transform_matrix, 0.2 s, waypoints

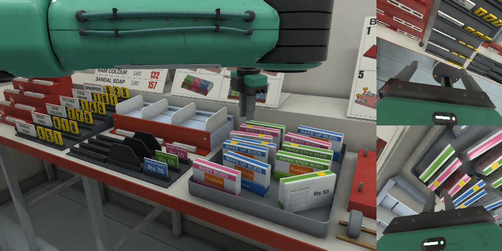R 578 -525 944, 1 1 -100, -73 -68 -1, 22. L 557 248 1101, 0 0 -100, 0 -100 0, 110. Base. Camera -194 -627 1226, 87 32 -38, 33 -94 -5
right matrix: 0.679 -0.734 0.007 0.578 -0.734 -0.679 0.010 -0.525 -0.003 -0.012 -1.000 0.944; gripper: 0.022
left matrix: 1.000 0.000 -0.002 0.557 0.000 -1.000 0.001 0.248 -0.002 -0.001 -1.000 1.101; gripper: 0.110
base: 0.000 0.000 0.000

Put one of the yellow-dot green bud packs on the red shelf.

right matrix: 0.230 -0.973 0.009 0.530 -0.973 -0.230 0.010 -0.611 -0.007 -0.011 -1.000 0.943; gripper: 0.021
left matrix: 1.000 0.000 -0.001 0.557 0.000 -1.000 0.000 0.249 -0.001 0.000 -1.000 1.102
base: 0.000 0.000 -0.001
